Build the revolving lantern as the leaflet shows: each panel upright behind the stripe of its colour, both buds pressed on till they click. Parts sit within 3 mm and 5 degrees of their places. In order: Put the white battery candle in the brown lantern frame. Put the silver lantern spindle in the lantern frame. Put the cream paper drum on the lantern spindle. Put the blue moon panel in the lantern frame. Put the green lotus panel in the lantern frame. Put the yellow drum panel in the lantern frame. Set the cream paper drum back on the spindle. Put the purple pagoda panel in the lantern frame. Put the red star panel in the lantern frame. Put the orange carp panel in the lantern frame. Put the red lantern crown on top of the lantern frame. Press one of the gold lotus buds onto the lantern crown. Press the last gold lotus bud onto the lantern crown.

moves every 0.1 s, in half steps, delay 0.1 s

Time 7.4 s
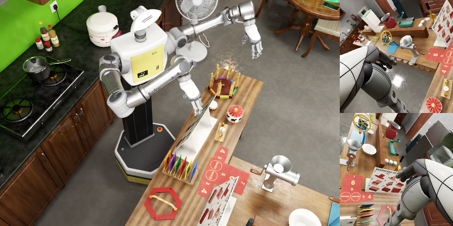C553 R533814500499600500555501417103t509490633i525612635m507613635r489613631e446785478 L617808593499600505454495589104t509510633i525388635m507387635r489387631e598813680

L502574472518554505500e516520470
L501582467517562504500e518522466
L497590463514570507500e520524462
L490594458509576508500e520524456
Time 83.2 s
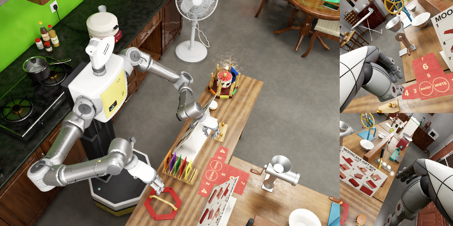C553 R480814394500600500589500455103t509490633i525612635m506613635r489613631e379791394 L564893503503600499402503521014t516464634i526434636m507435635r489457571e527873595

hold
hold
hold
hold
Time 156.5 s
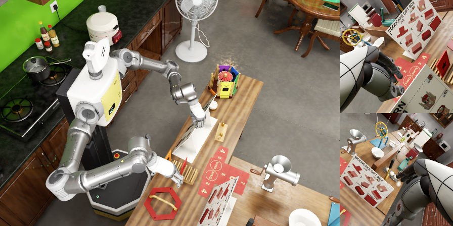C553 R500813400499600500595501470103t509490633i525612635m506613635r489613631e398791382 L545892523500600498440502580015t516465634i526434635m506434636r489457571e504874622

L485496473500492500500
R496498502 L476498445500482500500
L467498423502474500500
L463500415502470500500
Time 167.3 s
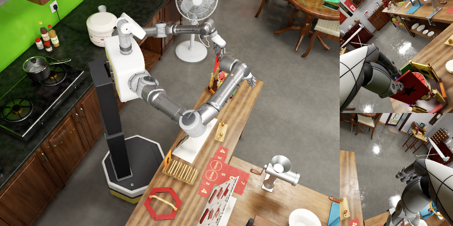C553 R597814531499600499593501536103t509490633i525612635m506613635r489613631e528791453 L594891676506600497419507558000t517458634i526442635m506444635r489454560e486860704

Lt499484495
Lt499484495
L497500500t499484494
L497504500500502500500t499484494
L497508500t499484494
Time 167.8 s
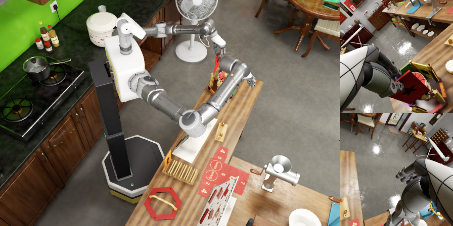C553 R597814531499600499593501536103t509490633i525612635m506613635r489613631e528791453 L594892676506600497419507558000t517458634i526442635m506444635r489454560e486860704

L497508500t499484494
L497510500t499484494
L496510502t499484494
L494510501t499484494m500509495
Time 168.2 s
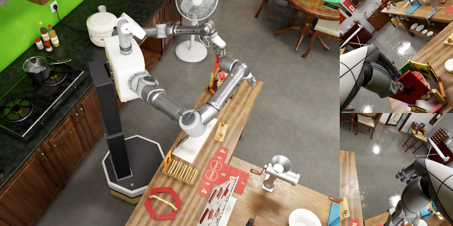C553 R597814531499600499593501536103t509490633i525612635m506613635r489613631e528791453 L594894676506600497419506559000t517459634i526442635m506444635r489454560e486861703

L493508502t499484494
L493508502t499484494
L492508504t499484494
L492508504t499484494
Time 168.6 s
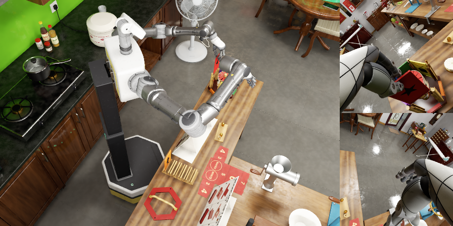C553 R597814531499600499593501536103t509490633i525612635m506613635r489613631e528791453 L593896676506600497419507559000t517459634i526442635m507444635r489454560e485862703

L492510504t499484495
L495510504t499484495
L496510502t499484494
L497510500t499484494
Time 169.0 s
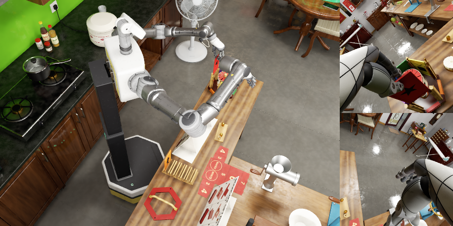C553 R597814531499600499593501536103t509490633i525612635m506613635r489613631e528791453 L593899677506600497419507559000t517459635i526442635m507444635r489454560e484863703

L497510500t499484494
L496510502t499484494
L496506502t499484494
Lt499484494
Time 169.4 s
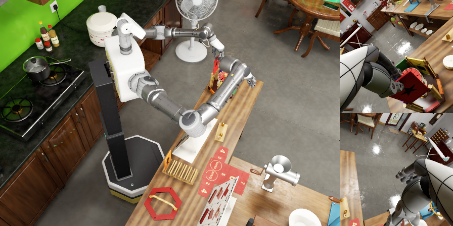C553 R597814531499600499593501536103t509490633i525612635m506613635r489613631e528791453 L593901677506600497419506559000t517459634i526442635m507444635r489454560e484864703

Lt499484494
Lt499484494
L497500500t499484494
L497518500502498501500t499484495
L500546500502498504500t499484495
L501574498502498504500t499484494
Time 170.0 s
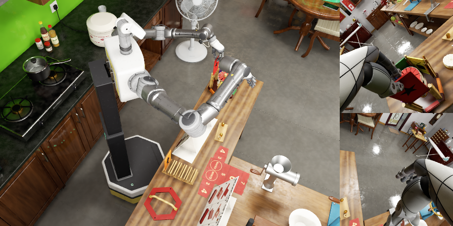C553 R597813531500600499593501536103t509490633i525612635m506613635r489613631e528791453 L593904677505600498419506558000t517459635i526442635m507444635r489454560e484865702

L500592500t499484494
L497594500t499484494
L496584499t499484494
L496566499t499484494
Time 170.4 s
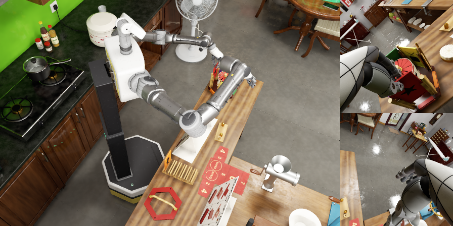C553 R597814531499600499593501536103t509490633i525612635m506613635r489613631e528791453 L593923676504600498418504558000t517459634i526442635m507444635r489454560e484871697

L496550499t499484494
L497530500t499484494
Lt499484495
L497500500t499484494
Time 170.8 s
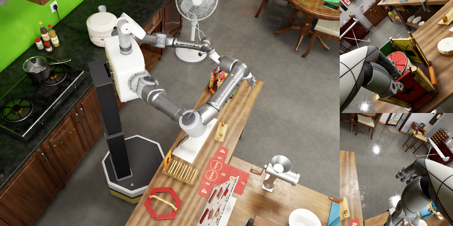C553 R597814531500600499593501536103t509490633i525612635m506613635r489613631e528791453 L593932676504600499418504558000t517459634i526442635m507444635r489454560e485874693

Lt499484494
Lt499485494i498506497
Lt500493498i499503499m499504498
Lt500500501i501500500m500500501
Lt500501500i501499500m500499500
Li500499500
Lt500500499i499499500m500499499
Lt500501500i500498500m500498500
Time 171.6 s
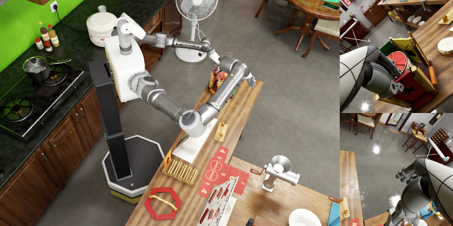C553 R597814531499600499593501536103t509490633i525612635m506613635r489613631e528791453 L593932676504600499418504558003t517461635i526441635m507442635r489454560e485874693

Lt499505500i500495500m500494500r500501501
Li500495500m500493500r500502505
Lt500502499r500501506
Lr500501506
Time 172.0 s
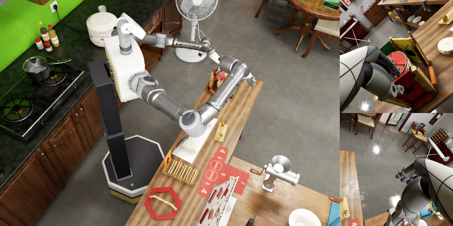C553 R597814531499600499593501536103t509490633i525612635m506613635r489613631e528791453 L593932676504600499418504558014t516465635i526436635m507436635r489455563e485874693

L497484500t500499500r500501506
L499464502r500501505
L496438499500498500500
L491416496500496500500
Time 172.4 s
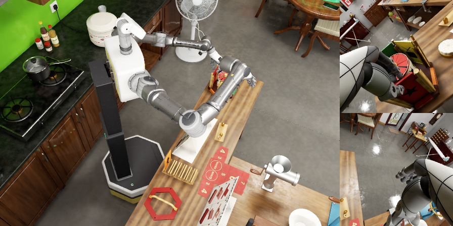C553 R597814531499600499593501536103t509490633i525612635m506613635r489613631e528791453 L594928676504600499418504558014t516465634i526435635m507435635r489457570e484873694

L479410475500492500500
L466420445499488502500
L454438424499486502500m499500501
L451452412499484502500
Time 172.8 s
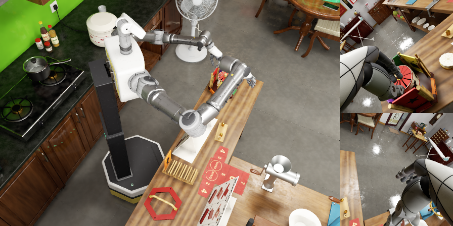C553 R597813531499600499593501536103t509490633i525612635m506613635r489613631e528791453 L589910669504600499415504552014t516464634i526435635m507434635r489456571e481872699

L448464405499482502500
L451468404499480504500
L453468406499480504500
L454466404500480503500
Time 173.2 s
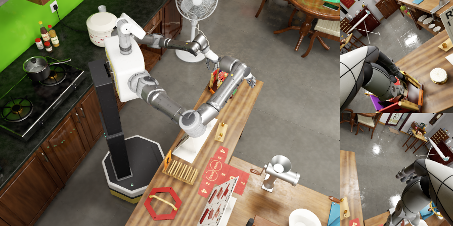C553 R597814531499600499593501536103t509490633i525612635m506613635r489613631e528791453 L579902649503600499408503540014t516464634i526435635m506434636r489456571e478878696

L453466406499480502500
L450466406499482502500
L451466414500484503500
L454468421500484503500
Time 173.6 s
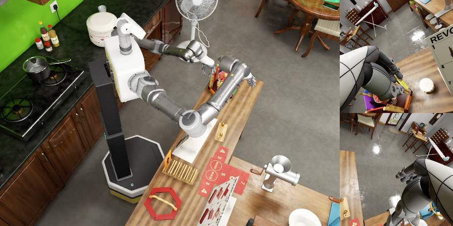C553 R597814531499600499593501536103t509490633i525612635m506613635r489613631e528791453 L570896630503600499404503526014t516464634i526435635m506434636r489456571e480884687

L467476443500488503500
L483490473
hold
L498500503500500500500
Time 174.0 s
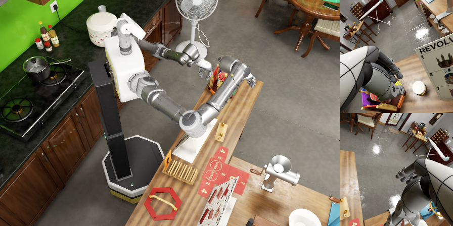C553 R597814531499600499593501536103t509490633i525612635m506613635r489613631e528791454 L565892620501600500402501520014t516464634i526435635m506434636r489456571e484886679

hold
hold
B498498496
B492493485
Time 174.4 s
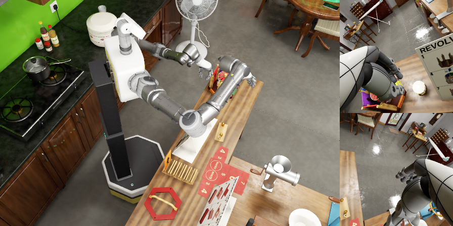C553 R597814531499600499593501536103t509490633i525612635m506613635r489613631e528791454 L565892621502600500402502519014t516464634i526435635m506434636r489456571e484886679

B483486470
B474479455
B467473443
B462469433
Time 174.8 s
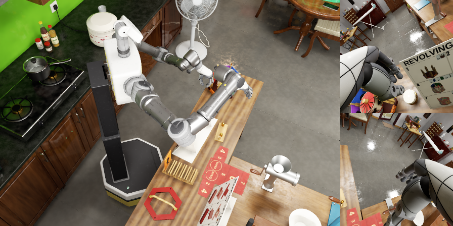C553 R587814507499600499596501527103t509490633i525612635m506613635r489613631e514791439 L564892600501600499404501529014t516464634i526435635m506434636r489456571e488886668

B459467427
B457466425
B458467426
B461469432
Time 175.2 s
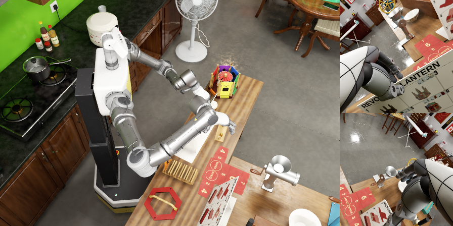C553 R557814456499600500600501506103t509490633i525612635m506613635r489613631e473791407 L553892551501600500412501548014t516464634i526435635m506434636r489456571e494886636

B466473440
B473478452
B481484465
B490491482
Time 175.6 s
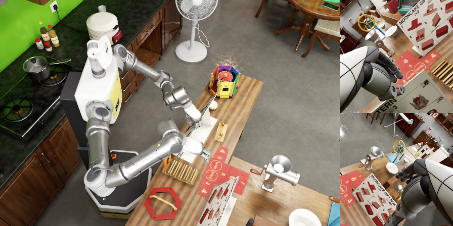C553 R526813423500600500599500490103t509490633i525612635m506613635r489613631e435791387 L538892518502600500421502562014t516464634i526435635m506434636r489456571e494886609

hold
hold
hold
L492496499
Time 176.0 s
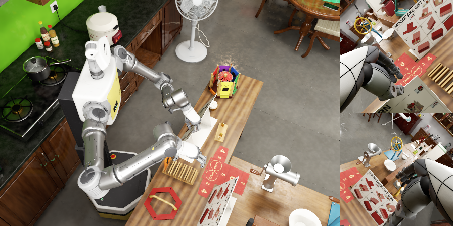C553 R525814421499600500599501488103t509490633i525612635m506613635r489613631e428791384 L538892515501600499422501563014t516464634i526435635m506434636r489456571e493886605

hold
hold
hold
hold
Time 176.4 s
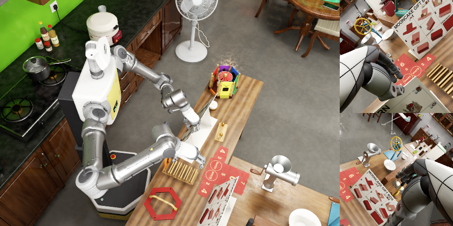C553 R523813419499600500599500488103t509490633i525612635m506613635r489613631e426791384 L537892514501600499423502563014t516464634i526435635m506434636r489456571e493886604

hold
hold
L470496485500494500500
L442498467500490500500
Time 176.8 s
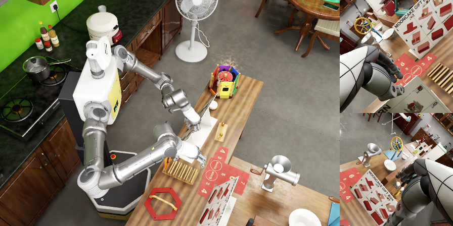C553 R524814420499600500599501488103t509490633i525612635m506613635r489613631e427791384 L537892515501600499422501563014t516464634i526435635m506434636r489456571e493886604

L420504456500486500500
L410514452502484500500e476524444
L412536455502484502500e489510462
L421558458500486502500e504498484
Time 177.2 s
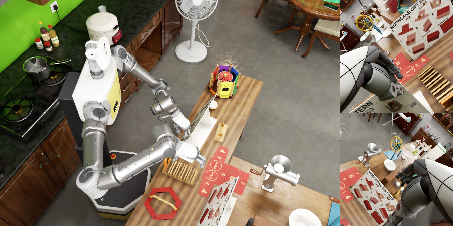C553 R523814420499600500599501488103t509490633i525612635m506613635r489613631e427791384 L521894505501600499416501554014t516464634i526435635m506434636r489456571e489890594

L434576466500488502500e495504491
L442584469500488502500e493506491
L448588472500490502500e483512491
L455588477500492500500e471522490
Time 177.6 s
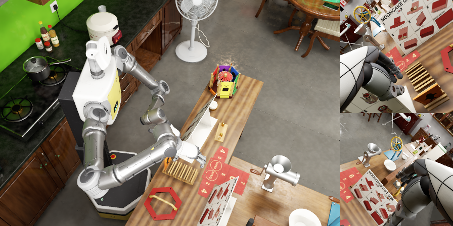C553 R524814420499600500599501488103t509490633i525612635m506613635r489613631e427791384 L508910497500600500411500546014t516464634i526435635m506434636r489456571e488891592

L468580485e466526497
L482566495e475520504
L494538501e487510506
L499512504e496502501
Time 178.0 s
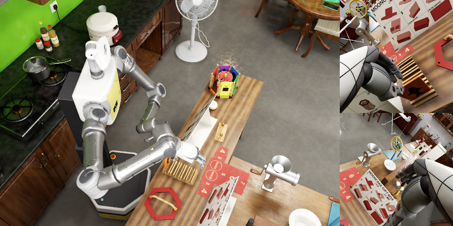C553 R524814420499600500599501488103t509490633i525612635m506613635r489613631e427791384 L502926494500600500410500544014t516464634i526435635m506434636r489456571e482896591

Le500498498
L498498502
hold
L498498502500498500500
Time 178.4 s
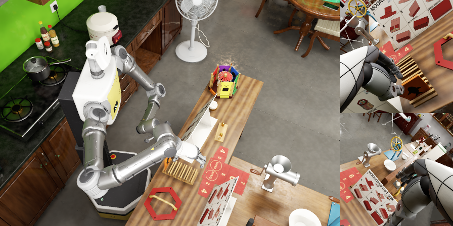C553 R524814420499600500599501488103t509490633i525612635m506613635r489613631e427791384 L502927494500600500410500544014t516464634i526435635m506434636r489456571e482896592

L498508500
L501526496
L501538494
L498538498
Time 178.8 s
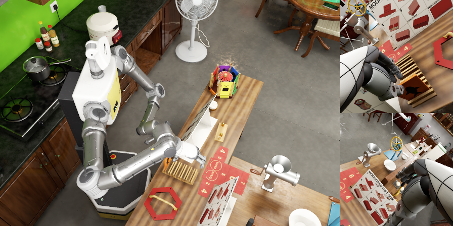C553 R524814420499600500599501488103t509490633i525612635m506613635r489613631e427791384 L503930493500600500410500543014t516464634i526435635m506434636r489456571e481897591

L496528501
hold
hold
hold
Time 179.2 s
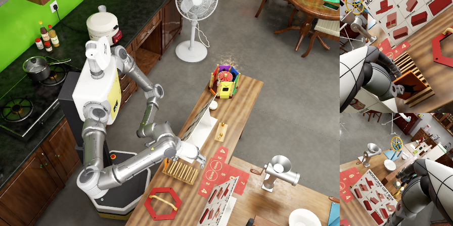C553 R524814420499600500599501488103t509490633i525612635m506613635r489613631e427791384 L502935493500600500410500543014t516464634i526435635m506434636r489456571e479898592

L500498502
hold
hold
L498498500
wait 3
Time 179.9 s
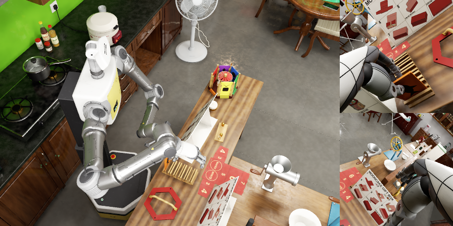C553 R524814420499600500599501488103t509490633i525612635m506613635r489613631e427791384 L502935492500600500410500543014t516464634i526435635m506434636r489456571e479898591

Lt501496500i500503500m500504500
Lt501495500i500504500m500506500
Lt501495500i500505500m500506499
Lt501496500i500505500m500506499
Lt501496500i500505500m500505500
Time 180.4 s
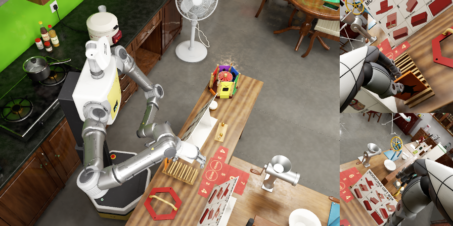C553 R524814420499600500599501488103t509490633i525612635m506613635r489613631e427791384 L502935492500600500410500543004t517460634i526439635m506440636r489456571e479898591

Lt500501500i500505500m501500500
L500486502t501493498i499502499m500502498e512492498
L500462502t502486495i498504498m499505497r500500497
L500434500t502480493i498506497m499508496
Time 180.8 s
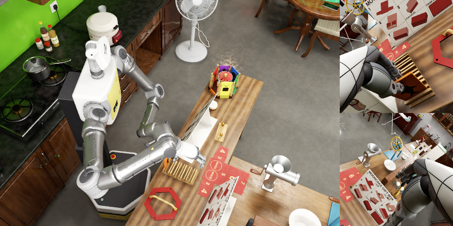C553 R524814420499600500599501488103t509490633i525612635m506613635r489613631e427791384 L503933492500600500410500543002t517460635i526442636m507442635r489456571e479898591

L498412500t502482493r500500497
L498396502t502483494i498509497m500508496r500500497e530476472
L497384504t501484494i498509496r500500497e537470467
L501382508t501484494r500500497e551454469
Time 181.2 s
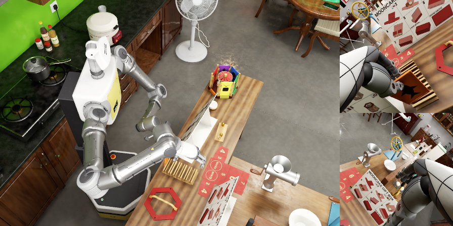C553 R524814420499600500599501488103t509490633i525612635m506613635r489613631e427791384 L503915492500600500410500543000t517458634i525441636m507442635r489456566e484895588

L504384515500498502500t501484494r500499497e576430479
L515400533500494500500t501484494r500499497e592410506
L530420559502490500500t501484494r500499497e578418534
L545444581502488500500t501484494r500499498e544450559
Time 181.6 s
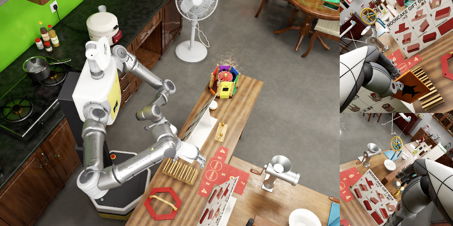C553 R524814420499600500599501488103t509490633i525612635m506613635r489613631e427791384 L505893497501600499409501541000t517458634i525441635m507442635r489455562e498882585

L552466597502484500500t501484494e517478577
L551480605500484500500t501484494r500498499e503490587
L549484604500482500500t501484494e499490589
L551484603502482498500t501484494
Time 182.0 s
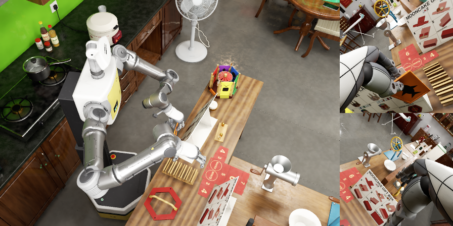C553 R524814420499600500599501488103t509490633i525612635m506613635r489613631e427791384 L516887516500600499405501531000t517458634i525441635m507442635r489454560e503875601

L556486601502484498500t501484494i499508497
L556486601502484498500t501484494
L553486603500482498500t501484494
L553486603500482498500t501484494e479476586
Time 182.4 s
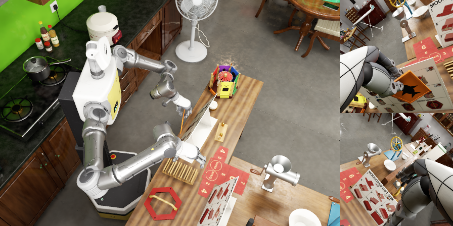C553 R524814420499600500599501488103t509490633i525612635m506613635r489613631e427791384 L527884537501600500402501519000t517458634i526441635m507442635r489453560e500873620

L554490601500484498500t501484494e478472584
L554490599500484498500t501484494e474472577
L556488599500482498500t501484494
L555486603500482498500t501484494
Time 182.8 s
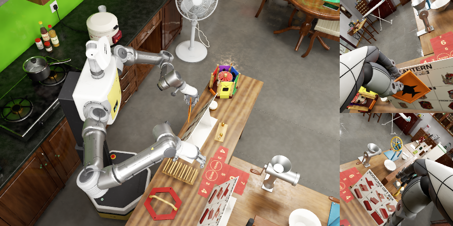C553 R524813420499600500599501488103t509490633i525612635m506613635r489613631e427791384 L539882558502600499400502507000t517458634i526441635m507442635r489453560e495868637

L553488605502484498500t501484494
L551490607502484498500t501484494m499509496
L552488603500482498500t501484494
L553486603500482498500t501484494e472466550
